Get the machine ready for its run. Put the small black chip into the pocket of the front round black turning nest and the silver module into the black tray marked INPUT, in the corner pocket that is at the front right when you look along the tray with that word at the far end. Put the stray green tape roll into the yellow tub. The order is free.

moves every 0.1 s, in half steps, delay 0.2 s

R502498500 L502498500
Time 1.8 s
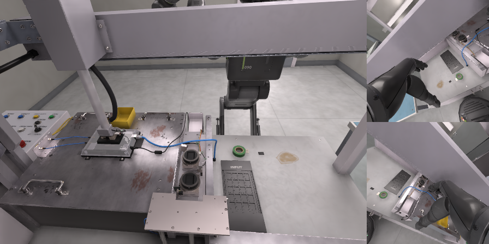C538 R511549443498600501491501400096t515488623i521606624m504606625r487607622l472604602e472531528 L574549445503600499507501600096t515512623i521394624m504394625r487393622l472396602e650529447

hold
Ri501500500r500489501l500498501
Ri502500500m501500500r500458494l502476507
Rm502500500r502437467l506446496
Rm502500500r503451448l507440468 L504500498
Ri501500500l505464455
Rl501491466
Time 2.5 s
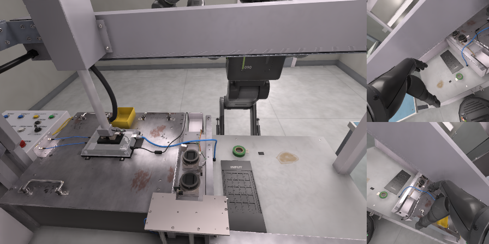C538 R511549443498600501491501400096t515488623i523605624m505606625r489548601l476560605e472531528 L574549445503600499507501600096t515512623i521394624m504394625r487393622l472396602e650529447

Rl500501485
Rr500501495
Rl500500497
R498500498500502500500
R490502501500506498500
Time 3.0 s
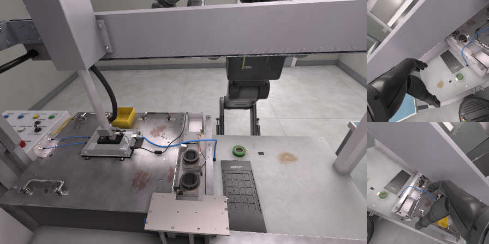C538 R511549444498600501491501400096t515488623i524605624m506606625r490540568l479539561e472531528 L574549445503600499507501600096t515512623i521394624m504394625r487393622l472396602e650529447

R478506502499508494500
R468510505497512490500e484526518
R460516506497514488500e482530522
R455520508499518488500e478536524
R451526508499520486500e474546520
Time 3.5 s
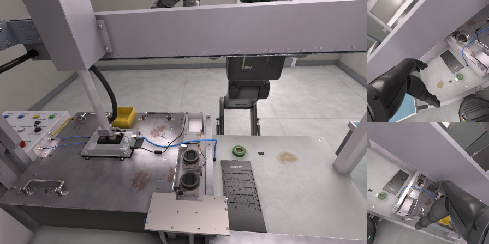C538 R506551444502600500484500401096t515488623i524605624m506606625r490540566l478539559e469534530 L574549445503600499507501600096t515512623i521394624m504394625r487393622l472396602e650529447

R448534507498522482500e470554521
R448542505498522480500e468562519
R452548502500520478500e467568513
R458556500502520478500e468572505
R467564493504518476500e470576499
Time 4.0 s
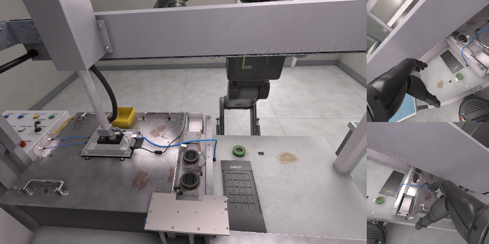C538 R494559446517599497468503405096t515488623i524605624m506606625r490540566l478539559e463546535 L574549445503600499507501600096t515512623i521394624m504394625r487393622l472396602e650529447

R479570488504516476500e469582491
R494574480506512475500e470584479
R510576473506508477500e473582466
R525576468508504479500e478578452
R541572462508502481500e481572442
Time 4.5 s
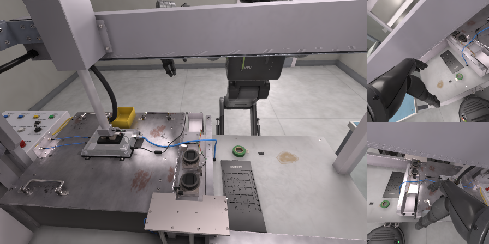C538 R488575444537593496457513411096t515488623i524605624m506606625r490540566l478539559e455565534 L574549445503600499507501600096t515512623i521394624m504394625r487393622l472396602e650529447

R557566459509498485500e486564431
R572560457507494489500e491556421 L502498500
R585556458508490495500e498542414 Le494498501
R593546459508490499500e502524409
R599538463506488503500e509512403
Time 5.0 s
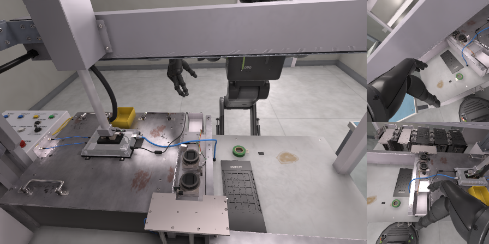C538 R500592434549587503461525411096t515488623i524605624m506606625r490540566l478539559e451582519 L574549445503600499507501600096t515512623i521394624m504394625r487393622l472396602e650529447

R602536469505486510500e513500404
R598530477501486514500e518492410
R593524484500486518500e522478414
R585522490498488520500e527470419
R576518493496490522500e530458427
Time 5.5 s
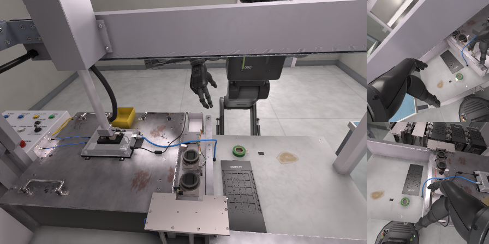C538 R523602427543590511469526409096t515488623i524605624m506606625r490540566l478539559e454585495 L574549445503600499507501600096t515512623i521394624m504394625r487393622l472396602e650529447

R568516496496490522500e532450435
R556514497494492525500e533444443
R546514500492492525500e536446453
R536512501492494525500e536444459
R526510502492496523500e531448469
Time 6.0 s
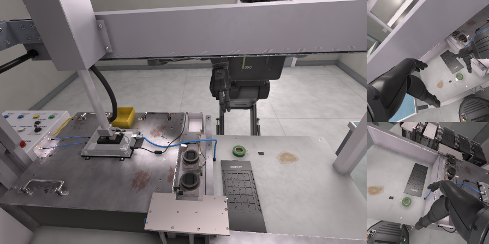C538 R538606426526596512473519406096t515488623i524605624m506606625r490540566l478539559e462575478 L574549445503600499507501600096t515512623i521394624m504394625r487393622l472396602e650529447

R520506502492498523500e530448473
R514506503492498521500e526456480
R510502501492498519500e525460484
R506502499493498515500e519468490
R504500500495500510500
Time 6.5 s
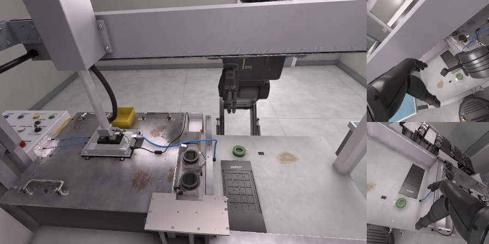C538 R543609426505600505473506404096t515488623i524605624m506606625r490540566l478539559e470562470 L574549445503600499507500600096t515512623i521394624m504394625r487393622l472396602e650529447

R504500500497500506500e514482495
R502500502498500504500
hold
hold
hold
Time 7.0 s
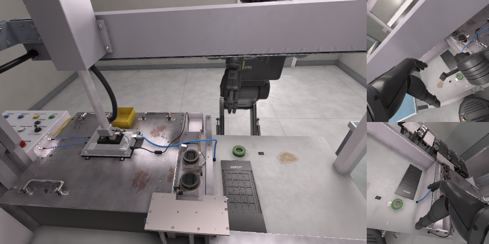C538 R544610425498600502473501404096t515488623i524605624m506606625r490540566l478539559e473557468 L574549445503600499507501600096t515512623i521394624m504394625r487393622l472396602e650529447

hold
hold
R504496502
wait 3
R508508497t500504501i500494501m500496500
R514520495500502500500m500495500
R521538490500504500500t500504501m500495500
R525550486500506500500t500505501i500498500m500499500
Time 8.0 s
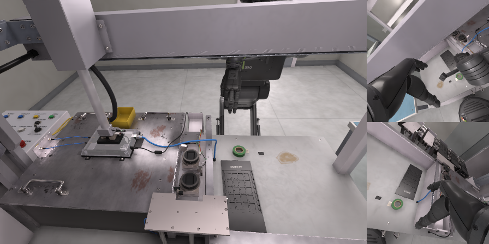C538 R544611425498600502473501404096t515490624i524601625m506604625r490540566l478539559e474557468 L574549445503600499507501600096t515512623i521394624m504394625r487393622l472396602e650529447

R530562481498506502500t500511502i500496501m500497500r500500498l501501499
R532568481498506502500t500501500i500501500m500498500r499500500l501500500
R535574483500506500500m500499500r500500501
R531574485500506500500r500500501l500500501e540536454
R527576488500506500500e537534461
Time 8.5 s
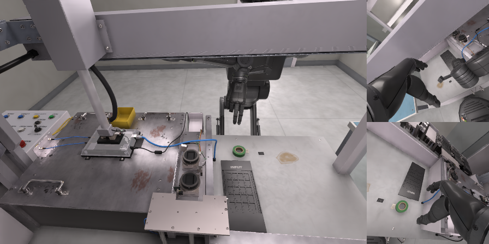C538 R551624421497600502469501405086t515497625i524598626m506599625r490540566l479539559e481561458 L574549445503600499507501600096t515512623i521394624m504394625r487393622l472396602e650529447

R521578488498504500500
R515582493
R510578495498502500500
R506580499
R504578500
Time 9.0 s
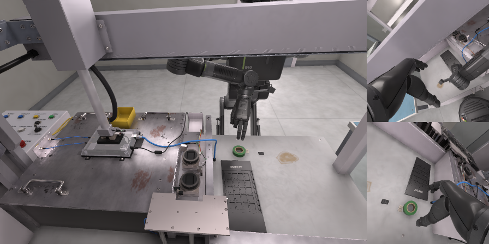C538 R556644418497600502466501406090t515494624i524600625m506600625r490540566l479539560e489571449 L574549445503600499507500600096t515512623i521394624m504394625r487393622l472396602e650529447

R502570500
R502556500
R502542502
R500532504
R500516502
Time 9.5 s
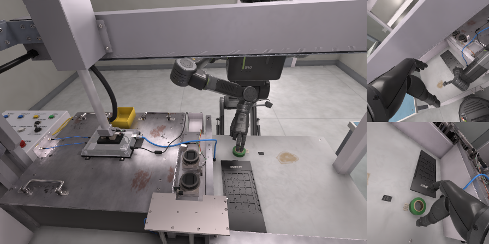C538 R556661417497600501465500406090t515494624i524600625m506600625r490540566l479539560e493582445 L574549445503600499507500600096t515512623i521394624m504394625r487393622l472396602e650529447

hold
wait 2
R500500502t500505500i500495500m500495500
R500506502
R500510502t500501500i500501500m500499500
R500510502t500508501i500497501m500496500r500500499l500500499
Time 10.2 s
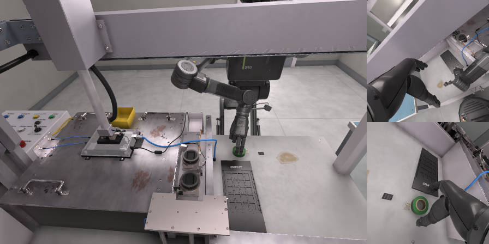C538 R556664417497600501465500406088t515496625i524598626m506598625r490540566l479539560e493585445 L574549445503600499507500600096t515512623i521394624m504394625r487393622l472396602e650529447

R500510502t500501500i500498500m500499500r500501500l501500500
R500512502t500505500m500497500r500500499l500500499
R502512502t500497499m500501500r500500501l500500501
R502512502
R500510500
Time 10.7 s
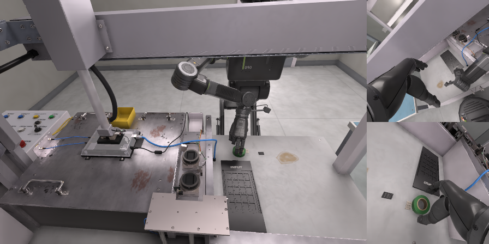C538 R556667417497600501465500406077t515502625i524594626m506594625r490540566l479539559e493587445 L574549445503600499507500600096t515512623i521394624m504394625r487393622l472396602e650529447

R500510500
R500510500r500500499l500500499
R500512502
R500512502500500498500
R500510502
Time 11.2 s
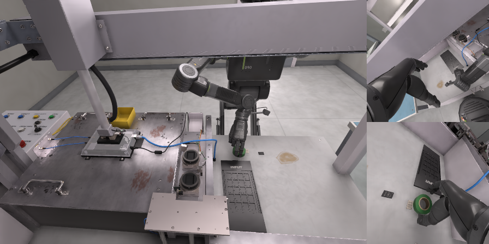C538 R556670417497600501465500406080t515499624i524594626m506595625r490540566l478539560e494589445 L574549445503600499507500600096t515512623i521394624m504394625r487393622l472396602e650529447

R500510502
R502510502
R502510502
R502508502
hold
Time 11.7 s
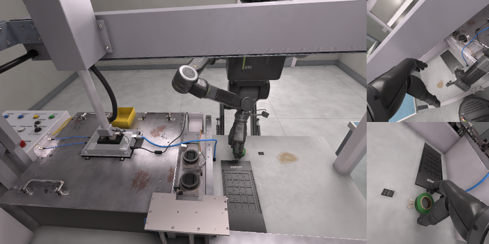C538 R556674417498600501465501406080t515499624i524594626m506595625r490540566l478539559e494591445 L574549445503600499507500600096t515512623i521394624m504394625r487393622l472396602e650529447

hold
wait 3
Rt500506500i500496500m500495500
hold
Rt500506500i500496500m500495500
Rt500506500i500496500m500495500
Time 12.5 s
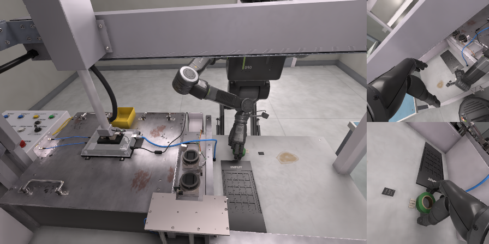C538 R556675417498600501465501406077t515501624i524593626m506593625r490540566l478539559e494592445 L574549445503600499507500600096t515512623i521394624m504394625r487393622l472396602e650529447

Rt500505500i500496500m500495500
Rt500505500i500496500m500495500
Rt500505500i500496500m500495500
Rt500504500i500496500m500495500
Rt500499500i500495500m501500500
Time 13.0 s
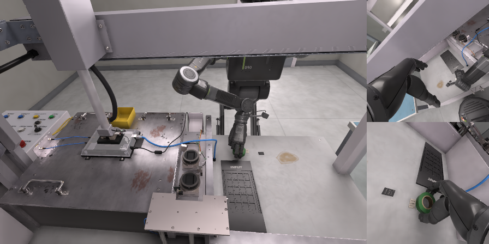C538 R556675417498600501465501406061t515510624i524586626m506585625r490540566l478539559e494592445 L574549445503600499507500600096t515512623i521394624m504394625r487393622l472396602e650529447

hold
Rt500505500i500499500m500498500
Rt500513499i500497500m500494499r500500498l501500498
Rt501519498i499494499m499491498r500500497
Rt501518498i499492499r500500497l501501497
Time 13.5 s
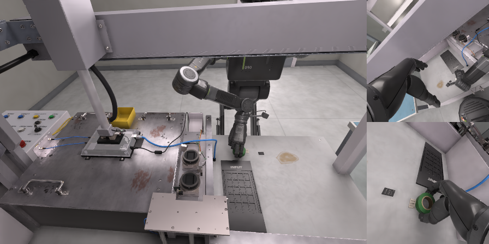C538 R556675417498600501465501406057t515511624i524583626m506583626r490540566l478539559e494592445 L574549445503600499507500600096t515512623i521394624m504394625r487393622l472396602e650529447

Rt501518498i499491499m500490498r500500497
Rr500500497l500500498
Rr500500497l500500498
Rr500500497l500500498
hold
R500494502r500501498l500501498
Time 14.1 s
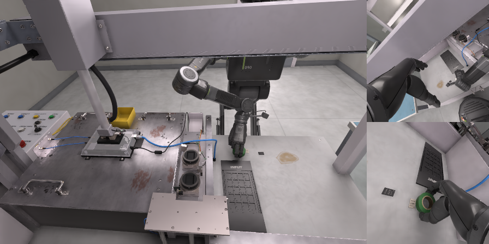C538 R556675417498600501465501406055t515512624i524582625m506582625r490540560l479540555e494592445 L574549445503600499507500600096t515512623i521394624m504394625r487393622l472396602e650529447

R500482502
R500464502
R500440504t501519498r499501499l500501499
R501422506502500502500
R498404504
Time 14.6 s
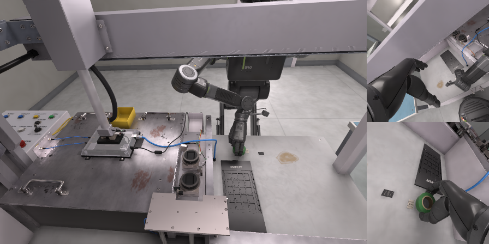C538 R556671417498600501465501406055t515512624i524582625m506582625r490541558l478541552e494590445 L574549445503600499507500600096t515512623i521394624m504394625r487393622l472396602e650529447

R496396504r500501499l500500499e485426511
R496392504e485426515
R499392506
R497390506500498500500
R493390507
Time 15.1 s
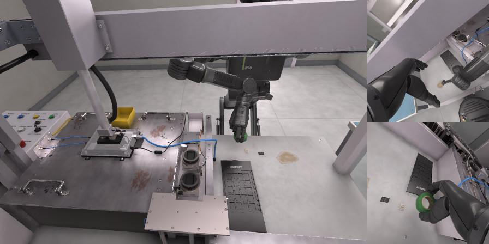C538 R555650418498600502465501406054t515513625i524582625m506582625r490542556l478542551e490576447 L574549445503600499507500600096t515512623i521394624m504394625r487393622l472396602e650529447

R484392505
R476396506
R459402508
R441414509
R421432509
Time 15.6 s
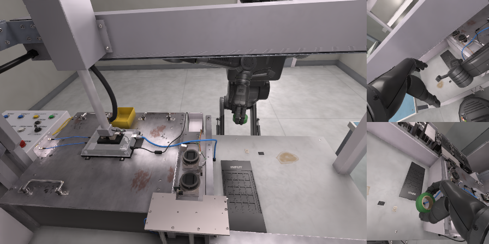C538 R551622419498600502466501406054t515513625i524582625m506582625r490542556l478542551e484562455 L574549445503600499507500600096t515512623i521394624m504394625r487393622l472396602e650529447

R407448510500502500500e428498589
R400462509
R398472509500504502500
R396484509500504502500
R394488510500506502500
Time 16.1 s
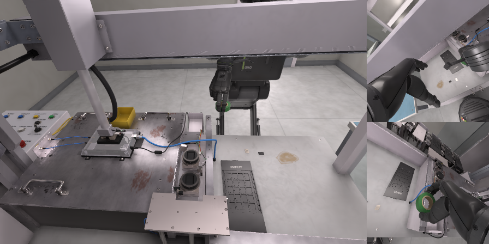C538 R530608421498600502465501406054t515513625i524582625m506582625r490542556l478542551e468559474 L574549445503600499507501600096t515512623i521394624m504394625r487393622l472396602e650529447

R392492510500506500500
R392494510500506500500
R394496510500506502500
R396498509500506502500
R396498507500506502500
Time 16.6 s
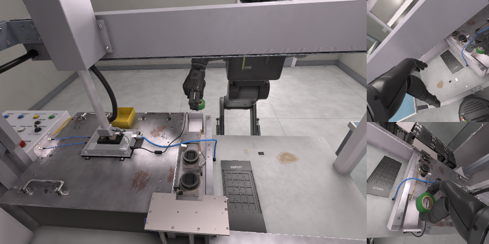C538 R504607423498600502461501408054t515513625i524582625m506582625r490542556l478542551e455570496 L574549445503600499507500600096t515512623i521394624m504394625r487393622l472396602e650529447

R396498507500506500500
R394498508500506500500
R394498508500506500500
R396498507500506502500
R396498507500506502500
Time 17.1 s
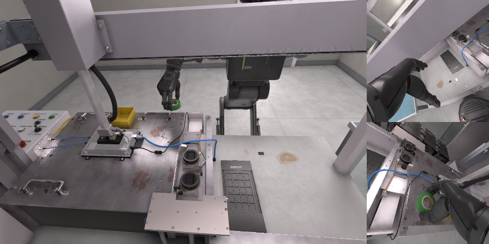C538 R478607425498600502456501410054t515513625i524582625m506582625r490542556l478542551e451579513 L574549445503600499507501600096t515512623i521394624m504394625r487393622l472396602e650529447

R396496507498506502500
R394496508498506500500
R396500507500506500500
R394504506500506500500
R396506503
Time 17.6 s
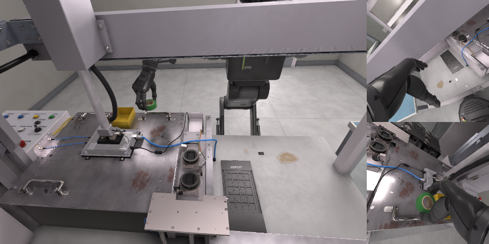C538 R455606426498600502453501412054t515513625i524582625m506582625r490542556l478542551e451584521 L574549445503600499507501600096t515512623i521394624m504394625r487393622l472396602e650529447

R398510501
R412510500500502502500
R428510499
R444508497
R460504498
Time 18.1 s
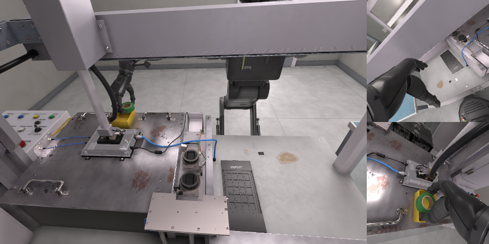C538 R428609427499600503450502413054t515513625i524582625m506582625r490542556l478542551e451584522 L574549445503600499507501600096t515512623i521394624m504394625r487393622l472396602e650529447

R480500498
hold
hold
hold
R502498500
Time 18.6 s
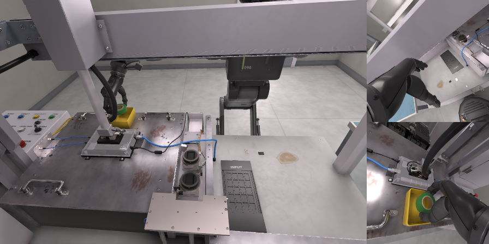C538 R420610427498600503450501414054t515513625i524582625m506582625r490542556l478542551e451584521 L574549445503600499507501600096t515512623i521394624m504394625r487393622l472396602e650529447

R502502500
R502504502
R504508504
R504508504
R504510502498500500500
R502510502
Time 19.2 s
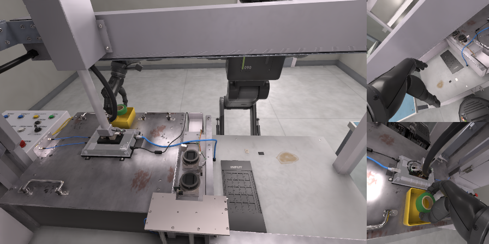C538 R421612427498600502450501414054t515513625i524582625m506582625r490542556l478542551e451584521 L574549445503600499507501600096t515512623i521394624m504394625r487393622l472396602e650529447

R502510502
R502510502
R504510502
R504510502
R502510502
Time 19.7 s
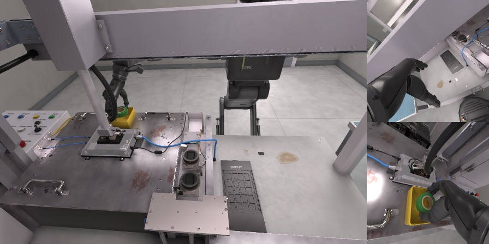C538 R421615427498600502450500414054t515513625i524582625m506582625r490542556l478542551e451585523 L574549445503600499507501600096t515512623i521394624m504394625r487393622l472396602e650529447

R502510500
R502510500
R504510500
R502510500
R502510500
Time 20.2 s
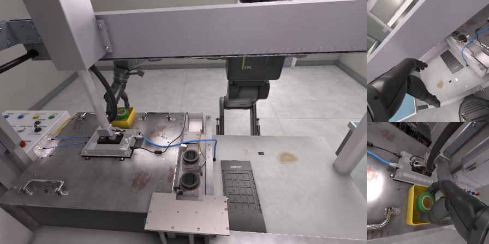C538 R421618427498600502450500414054t515513625i524582625m506582625r490542556l478542551e451585524 L574549445503600499507501600096t515512623i521394624m504394625r487393622l472396602e650529447

R502510500
R502510500
R502510500
R502510500
R502510500
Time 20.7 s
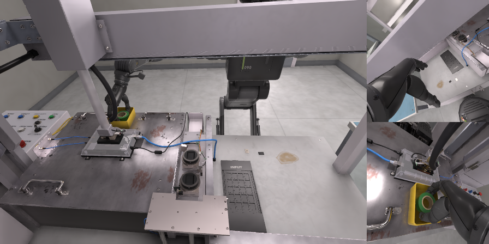C538 R421621427498600502450501414054t515513625i524582625m506582625r490542556l478542551e451585524 L574549445503600499507501600096t515512623i521394624m504394625r487393622l472396602e650529447

R502510500
R502510500
R502510500
R502506500
R502504500
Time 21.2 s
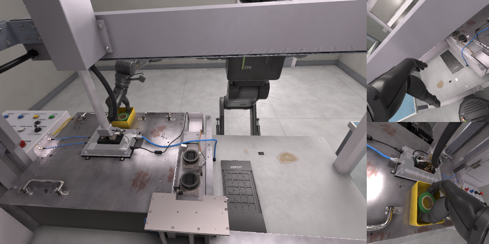C538 R421624427498600502450501414054t515513625i524582625m506582625r490542556l478542551e452585524 L574549445503600499507501600096t515512623i521394624m504394625r487393622l472396602e650529447

hold
hold
Rt501513499i499494500m500493500
Rt500504500i500498500m500498500
Rt500499500i500501500m500501500
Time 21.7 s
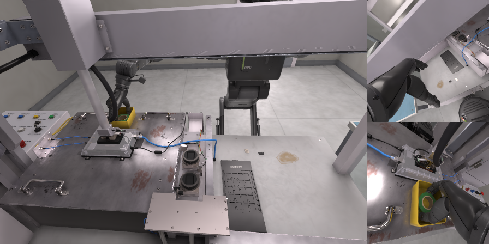C538 R421625427498600502450500414054t515513624i524582625m506582625r490542556l478542551e452585524 L574549445503600499507501600096t515512623i521394624m504394625r487393622l472396602e650529447

Rt500499500i500501500
Rt500498500i500502500m500502500
Rt500498500i500502500m500502500
Rt500497500i500503500m500503500
Rt500498500i500501500m500504500
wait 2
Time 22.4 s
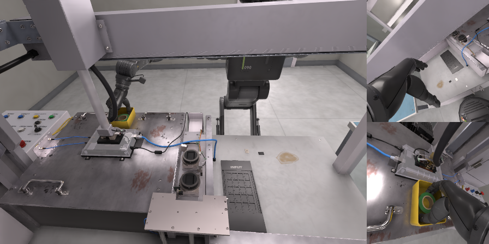C538 R421625427498600502450500414063t515508625i524586625m506586625r490542556l478542551e452586525 L574549445503600499507501600096t515512623i521394624m504394625r487393622l472396602e650529447

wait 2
R502490500
R502480500
R502464500
R504454500m500499500
R506446501t500499500m500498500r500500501l500500501
R510442501r500500503l501499504
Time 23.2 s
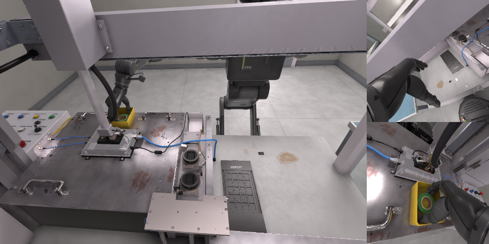C538 R421622427498600502450500414064t515508625i524586625m506588625r490542556l478542551e452585524 L574549445503600499507501600096t515512623i521394624m504394625r487393622l472396602e650529447

R514448501r500499503l500499503
R520456500r500498506l501498505
R518470502r500499505l500500503
R516478501r500499504l500500503
R510488501r500500502l500500502
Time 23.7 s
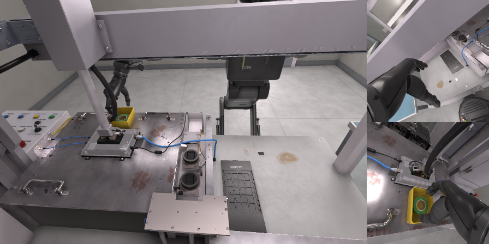C538 R423611428498600501450500414064t515507625i524586625m506586625r490541560l478540555e451584523 L574549445503600499507501600096t515512623i521394624m504394625r487393622l472396602e650529447

Rr500500502
R502498500500502500500
R502498500l501500501
hold
Rl501499501
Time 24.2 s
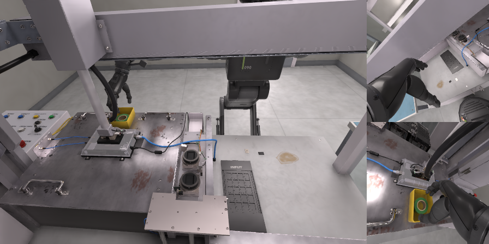C538 R425608428498600501449500414064t515507625i524586625m506586625r490540565l478540558e451584523 L574549445503600499507501600096t515512623i521394624m504394625r487393622l472396602e650529447

Ri500501500m500499500
Rt500495500i498506501m499487496
Rt500488500i495513500m499466479
Rt500484499i494516499m500462461
Rt500486498i494512497m500475460
Ri496506498
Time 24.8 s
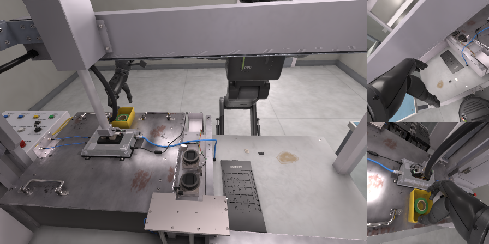C538 R425608428498600501449500414064t515499625i520596626m505559611r490540566l479539560e451584523 L574549445503600499507501600096t515512623i521394624m504394625r487393622l472396602e650529447

Rm501497491
Rm500500494
hold
hold
R518496500t500510502i500489502
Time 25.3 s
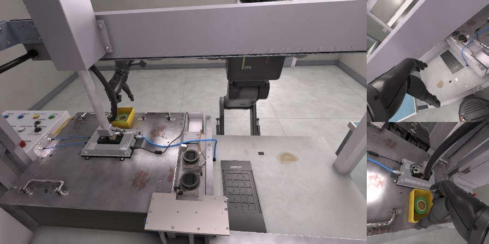C538 R425608428498600501449500414071t515488623i515606623m506543576r490540566l479539560e451584523 L574549445503600499507501600096t515512623i521394624m504394625r487393622l472396602e650529447

R536496499502498500500t500515501i500484500
R558498499502496500500t500514499i500484495
R574500497500496500500t500511493i500487488
R592500498500494500500t501511486i501488484
R602500497500494500500t501510485i501490489
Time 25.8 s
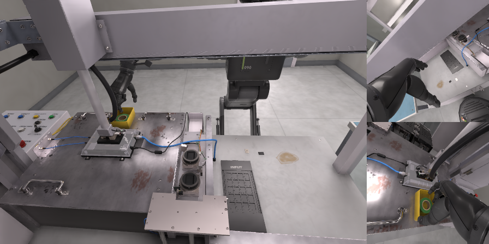C538 R432608428498600502450501413046t515504623i515586621m506544574r490540566l479539560e451584523 L574549445503600499507501600096t515512623i521394624m504394625r487393622l472396602e650529447

R604498499502494500500t501510489i501490495
R606498496502492500500t501512495i501494499
R604500495502492500500t499502499i500498499
R606502492500490500500t500500499i500498500
R606502492500490498500t500501499
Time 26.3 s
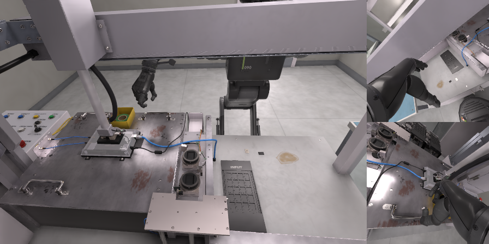C538 R456608427497600502455501411021t517521607i517571608m506544574r490540566l479539560e451584523 L574549445503600499507501600096t515512623i521394624m504394625r487393622l472396602e650529447

R608500492500490498500t501503500
R606500492500490498500t500503500
R604502491500488500500i500498500e502480452 Le500500500
R604504491502488500500t500505499i501494498m501500498r500500498l500501498
R606502490500488500500t501500500i500499500m501500500r500500501l500501500
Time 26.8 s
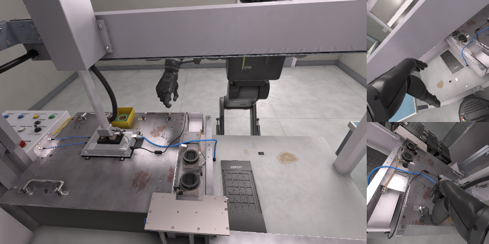C538 R481609426498600502462501407019t517523606i517569608m506544574r490540566l479539560e451582516 L574549445503600499507501600096t515512623i521394624m504394625r487393622l472396602e650529447

R606504490500490500500t501500500i500502500m500500501r500500501l500500501
R606502490500490500500
R606502490500490500500
R606504490500488498500e527468421
R606506490500488498500
